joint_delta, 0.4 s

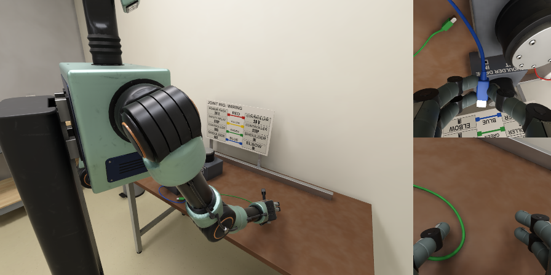R joints 20 -5 48 49 -30 4, 646 -78 42, 66 46 -59, 69 -69 24, 80, tips 0 -49 146, 12 48 147, -12 48 146. L joints -20 1 128 -13 -69 -87, 442 293 192, 61 22 -76, -10 97 20, 9, tips 0 14 145, 12 -12 146, -12 -12 146. Torso joints 885. Base. Camera -53 -521 717, 56 74 -38, 81 -59 2

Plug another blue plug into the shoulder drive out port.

R523503433559530438499t500500499i500500500m500500500 L500500500500500500491t500475487i500523488m500523488 B500500500
